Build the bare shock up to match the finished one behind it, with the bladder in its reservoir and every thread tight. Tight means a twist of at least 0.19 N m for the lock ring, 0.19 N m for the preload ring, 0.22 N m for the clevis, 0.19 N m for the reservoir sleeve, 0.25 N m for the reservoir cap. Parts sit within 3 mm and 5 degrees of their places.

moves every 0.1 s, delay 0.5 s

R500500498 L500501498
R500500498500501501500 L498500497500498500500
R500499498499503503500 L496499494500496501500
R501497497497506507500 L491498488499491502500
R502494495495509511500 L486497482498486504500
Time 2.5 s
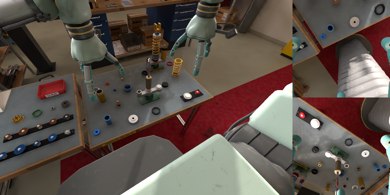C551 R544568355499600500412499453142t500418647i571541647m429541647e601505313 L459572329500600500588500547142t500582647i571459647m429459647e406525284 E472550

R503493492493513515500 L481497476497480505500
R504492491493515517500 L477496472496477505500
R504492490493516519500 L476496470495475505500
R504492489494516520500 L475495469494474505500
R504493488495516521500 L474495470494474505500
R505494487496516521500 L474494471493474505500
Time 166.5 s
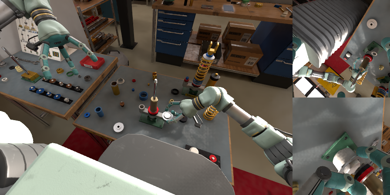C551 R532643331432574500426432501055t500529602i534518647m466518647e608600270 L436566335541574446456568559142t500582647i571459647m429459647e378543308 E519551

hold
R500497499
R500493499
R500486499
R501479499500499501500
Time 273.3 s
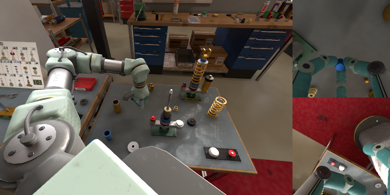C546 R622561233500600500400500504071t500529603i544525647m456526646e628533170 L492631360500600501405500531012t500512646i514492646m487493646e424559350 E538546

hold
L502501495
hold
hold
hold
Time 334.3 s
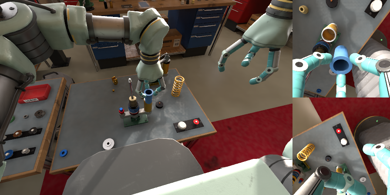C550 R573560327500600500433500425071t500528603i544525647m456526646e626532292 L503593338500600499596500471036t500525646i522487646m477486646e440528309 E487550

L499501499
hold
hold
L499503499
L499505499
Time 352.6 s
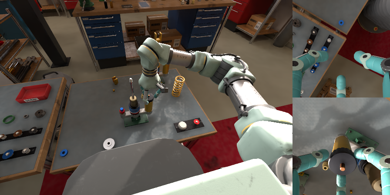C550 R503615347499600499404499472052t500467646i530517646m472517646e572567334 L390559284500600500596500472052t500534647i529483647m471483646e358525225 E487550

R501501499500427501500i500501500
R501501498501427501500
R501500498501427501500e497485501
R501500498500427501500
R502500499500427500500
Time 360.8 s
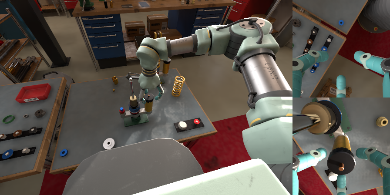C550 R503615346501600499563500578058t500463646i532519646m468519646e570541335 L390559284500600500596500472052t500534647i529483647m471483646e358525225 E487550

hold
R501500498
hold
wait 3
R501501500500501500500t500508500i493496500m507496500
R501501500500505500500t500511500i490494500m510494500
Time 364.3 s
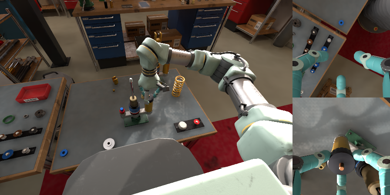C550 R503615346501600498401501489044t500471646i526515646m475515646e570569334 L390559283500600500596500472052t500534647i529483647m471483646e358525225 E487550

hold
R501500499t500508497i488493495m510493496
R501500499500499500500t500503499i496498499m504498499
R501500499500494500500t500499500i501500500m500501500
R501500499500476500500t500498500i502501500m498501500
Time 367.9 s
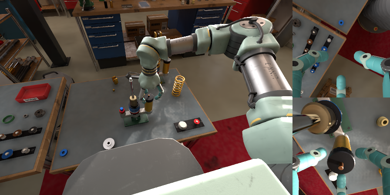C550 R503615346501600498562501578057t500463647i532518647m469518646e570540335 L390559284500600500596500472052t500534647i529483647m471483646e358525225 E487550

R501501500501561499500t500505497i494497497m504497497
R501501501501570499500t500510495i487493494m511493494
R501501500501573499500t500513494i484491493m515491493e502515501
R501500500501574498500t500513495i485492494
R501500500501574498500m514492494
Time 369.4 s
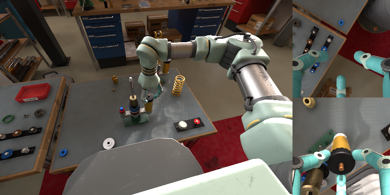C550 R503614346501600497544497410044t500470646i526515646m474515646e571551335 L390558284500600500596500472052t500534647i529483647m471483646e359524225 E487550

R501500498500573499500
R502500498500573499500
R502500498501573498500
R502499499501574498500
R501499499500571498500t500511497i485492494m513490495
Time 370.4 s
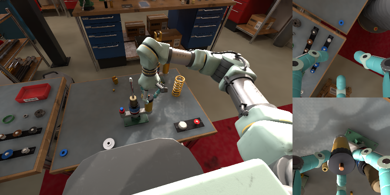C550 R503615346500600498400500502044t500471646i526515646m475515646e571568334 L390559283500600500596500472052t500534647i529483647m471483646e359525225 E487550

hold
R502500499500499500500t500509497i488494496m510493497
R502500499500494500500t500503499i496498499m504497499
R502500499499475501500t500499500i501500500m499500500e499495501
R501501499499453501500t500498500i502501500m498501500
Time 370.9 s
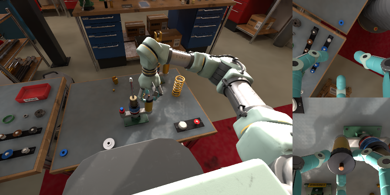C550 R503615346500600498404501529044t500471646i526515646m474515646e571569334 L390559283500600500596500472052t500534647i529483647m471483646e359525225 E487550

R501501499499435501500t500497500i503501500m498502500
R501502499499426501500t500496500i503501500m497502500
R501501500499423502500t500495500i503501500m496503500
R501501500499423502500t500496500i503501500m498501500
R501500500499423502500i502501500m499501500
R501500499500422502500
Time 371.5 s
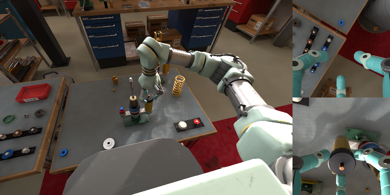C550 R503615346500600498400500492049t500469647i528517646m471516646e571567334 L390559284500600500596500472052t500534647i529483647m471483646e358525225 E487550

R501500499500422502500
R501500498500422502500
R501500499499422502500m499500500
R501500499499422502500
R501500499499422502500
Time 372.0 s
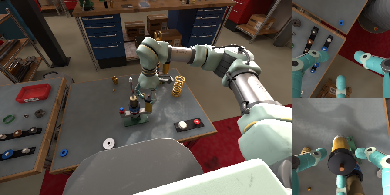C550 R503615346501600497446498416057t500463647i532518647m469518646e571560335 L390559284500600500596500472052t500534647i529483647m471483646e358525225 E487550

R501501499499422502500
R501500499500422502500
R501501499500422502500
R501501499500423502500
R501501499500426502500
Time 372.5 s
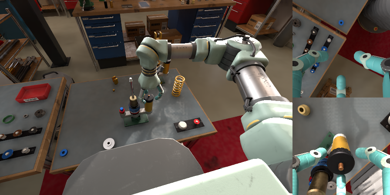C550 R503615346501600497554497416058t500463647i532518647m468518646e571551335 L390559284500600500596500472052t500534647i529483647m471483646e358525225 E487550

R501501500500445501500
hold
hold
hold
hold
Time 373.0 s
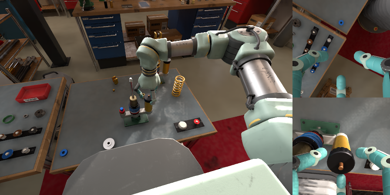C550 R503615346501600498600499493058t500463647i532518647m468518646e571546335 L390559284500600500596500472052t500534647i529483647m471483646e358525225 E487550

hold
hold
hold
R502501499
hold
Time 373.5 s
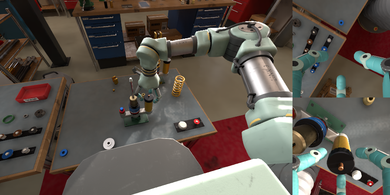C550 R503615346501600499595499530058t500463647i532518647m468518646e570543335 L390559284500600500596500472052t500534647i529483647m471483646e358525225 E487550

hold
Rt500509500i493496500m507496500
R501501499500505500500t500512500i490494500m510494500
R501501499500522500500t500512500i490494500m510494500
R502501499500541500500t500502499i499500500m501500500e500511501
R502501500500557499500t500508496i491495496m508495496
R502502500500564499500t500515493i482490491m516489491
R502501500501567499500t500519492i479488489m520487490
R502501500501568499500t500518493i480489490m519488491
R502500500501568499500i481489491
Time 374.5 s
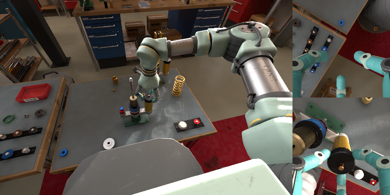C550 R503615346501600499599499514046t500470648i527515648m474516647e571544335 L390559284500600500596500472052t500534647i529483647m471483646e359525225 E487550

R502500500501569499500
R502500500501568499500
R502501500501568499500
R502501500501568499500
R502501500501566499500
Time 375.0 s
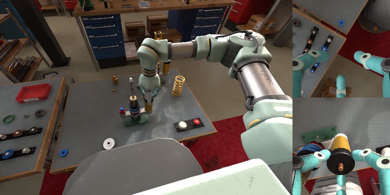C550 R503615346501600498575498434043t500470646i525515646m474515646e572550335 L390559284500600500596500472052t500534647i529483647m471483646e359525225 E487550

R502500500501553499500
R502500500500538500500
R502500500500526500500t500516494i482487491m520487491
R502501500500519500500
R502501500500517499500
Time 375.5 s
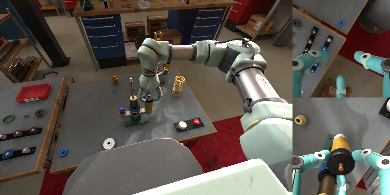C550 R503616346500600498503498400043t500471646i524515646m474515646e572555335 L390559284500600500596500472052t500534647i529483647m471483646e359525225 E487550

R502501500500516499500
R502501500500516499500m518485491
R502500499500516500500
R502500499500516500500
R502500499500516500500
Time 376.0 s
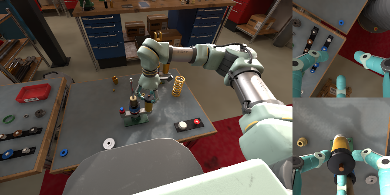C550 R503616346500600499455499411043t500471646i525515646m475516646e572559335 L390559284500600500596500472052t500534647i529483647m471483646e359525225 E487550

R502500499500517499500
R502500499500516499500i480489490
R502500499500513499500
R502500499500510500500
R502499499500508500500i479490490m516483491e499503500
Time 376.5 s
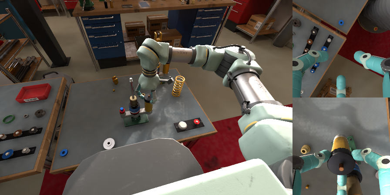C550 R503616346500600498437499422043t500471646i526514646m475516646e572560335 L390559284500600500596500472052t500534647i529483647m471483646e359525225 E487550

R502499499500507500500
R502499499500506500500
R502500499500506500500i478491490m515482491
R502500499500506500500
R502499499500506500500
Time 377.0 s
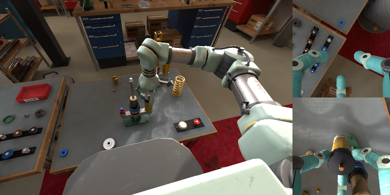C550 R503616346500600499426499433043t500471646i527513646m476517646e572562335 L390559283500600500596500472052t500534647i529483647m471483646e359525225 E487550

R502499499500506500500i477492490
R502499499500506500500
R502499499500506500500
R501501499500500500500i477493490m515481491
hold
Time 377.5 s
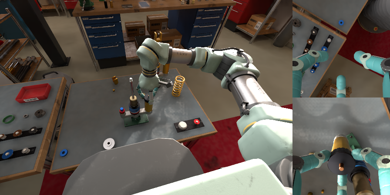C550 R503616346500600499421499439043t500471646i527513646m476517646e572563335 L390559283500600500596500472052t500534647i529483647m471483646e359525225 E487550

hold
hold
hold
Rt500515495i479492491m516483491
Rt500507498i489497497m508492497
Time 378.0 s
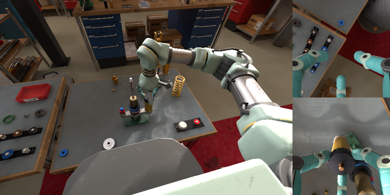C550 R503616346500600499419499441043t500471646i526513646m476516646e572563335 L390559283500600500596500472052t500534647i529483647m471483646e359525225 E487550

R502500499t500499500i500500501m500500501
Rt500499500i501501500m499501500
Rt500498500i502502500m497501500
Rt500497499i503502499m497501499
Rt500495500i504503500m496501500
Ri503503500m496501500
hold
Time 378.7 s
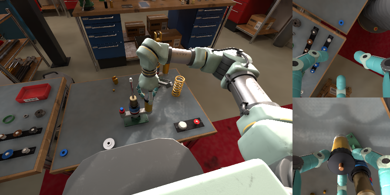C550 R503615346500600499419499441047t500469646i528514647m474518647e572563335 L390559284500600500596500472052t500534647i529483647m471483646e358525225 E487550

R501496499m498500500
R501488499t500499500
R501478499
R501471499
R498471506
R493475516500501500500
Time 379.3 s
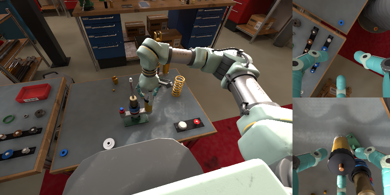C550 R503615346500600499419499441057t500464646i532518646m469519646e572563335 L390559284500600500596500472052t500534647i529483647m471483646e358525225 E487550

R488487530500502500500
R484500543501503500500
R483516552
R485530556501503501500
R489543553
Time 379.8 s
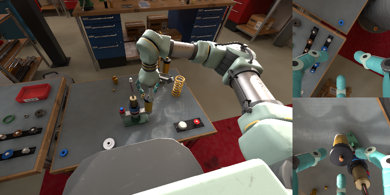C550 R502607347500600499419499441058t500463646i532518646m468519646e571556336 L390559284500600500596500472052t500534647i529483647m471483646e358525225 E487550

R493552547501502501500
R497558540
R500561535
R502562528502501500500
R503561521
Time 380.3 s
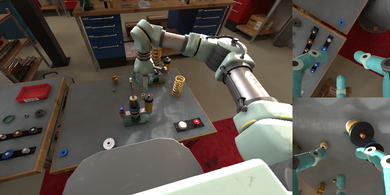C550 R496609364500600499417499444058t500463646i532518646m468519646e560557337 L390559284500600500596500472052t500534647i529483647m471483646e358525225 E487550

R503553513
R503542506
R502527501
R501515499
R501507498
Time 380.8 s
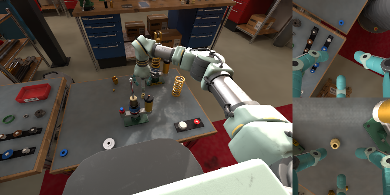C550 R495631379499600499416499445058t500463646i532518646m468519646e550569336 L390559283500600500596500472052t500534647i529483647m471483646e358525225 E487550

hold
hold
hold
R501502499i499500500
R501507499t500504500i496498500m503498500
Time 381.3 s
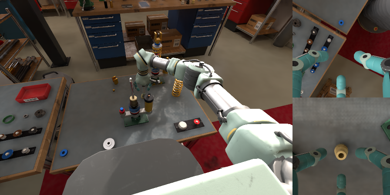C550 R495644382500600500416500445058t500463646i532518646m468519646e548575335 L390559283500600500596500472052t500534647i529483647m471483646e359525225 E487550

R501514499
R501519499t500504500i496498500m503498500
R501520499t500504500i496498500m503498500
R501515499m503498500
Ri497498499
Rt500506498i492495497m508495498
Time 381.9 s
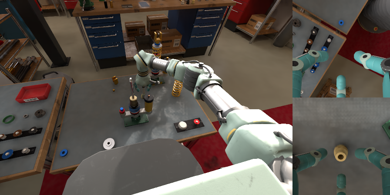C550 R495646382500600500416500445052t500466646i529517646m470518646e547576334 L390559283500600500596500472052t500534647i529483647m471483646e358525225 E487550

Rt500501500i498499500m501499500
Rt500505499i495497499m505497499
Rt500498501i504503502m497502501
Rt500502501i499500501m501499501
Rt500503501i498499501m502499501
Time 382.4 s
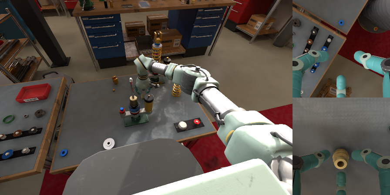C550 R495651382500600500416500445041t500471646i523513645m475515646e546579333 L390559283500600500596500472052t500534647i529483647m471483646e359525225 E487550

hold
Rt500505500i496498500m504498500
Rt500505500i496498500m504498500
Rt500505500i496498500m504498500
Rt500505500i496498500m504498500
Rt500503500i496497500m502499500
R501499499t500501499i499499499
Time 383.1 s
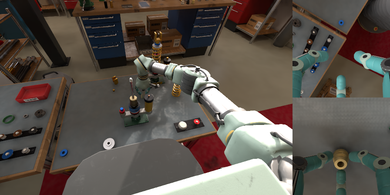C550 R495651382500600500416500445033t500476647i520512646m478512646e546579333 L390559283500600500596500472052t500534647i529483647m471483646e358525225 E487550

R501493499t500504498i495497497m506496497
R500484499t500508496i491495495m510494495
R500467497t500507497i493496497m508495496
R499452495
R498440491
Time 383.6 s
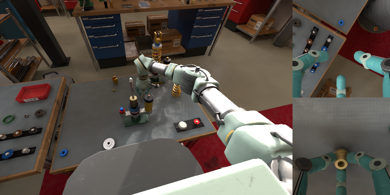C550 R495651382500600500416500445024t500481647i516509647m482511647e546579334 L390559283500600500596500472052t500534647i529483647m471483646e358525225 E487550

R497434487
R495432483499500500500
R494431480e505460505
R493432479t500507497i492495496m509494496e503461503
R492432477t500508497i490494495m510494495
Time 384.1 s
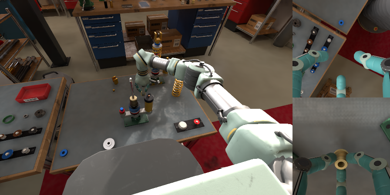C550 R494638381500600500416500445022t500482646i515509646m483510646e549572335 L390559283500600500596500472052t500534647i529483647m471483646e359525225 E487550

R492434475m511493495
R492435472
R492436468
R493437466
R494438465
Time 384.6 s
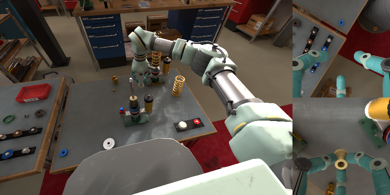C550 R492614375499600500416500446022t500482646i515509646m483510646e552560337 L390559283500600500596500472052t500534647i529483647m471483646e358525225 E487550

R494441463
R493444461
R492449458
R492460457
R493475459
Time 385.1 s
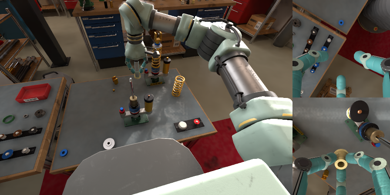C550 R488589364499600500416500446021t500482646i515509646m483510646e553544337 L390559283500600500596500472052t500534647i529483647m471483646e358525225 E487550

R495492467
R497503477
R499507487
R500506494
hold
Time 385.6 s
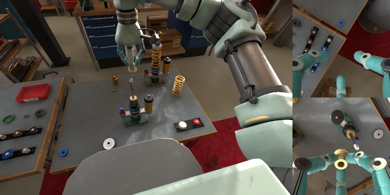C550 R485568348500600500416500445021t500482646i515509646m483510646e552529334 L390559284500600500596500472052t500534647i529483647m471483646e359525225 E487550

hold
hold
hold
R502503499
R502506499
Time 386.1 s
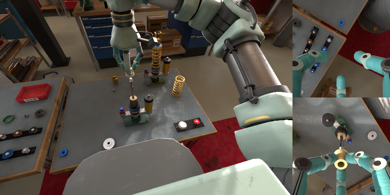C550 R484569342500600500416500446021t500482646i515509646m483510646e551530335 L390559284500600500596500472052t500534647i529483647m471483646e359525225 E487550

R502508498
R502509498
R502508498
R502508499
R502508499
R502507499i490496495m510493495
R502507499
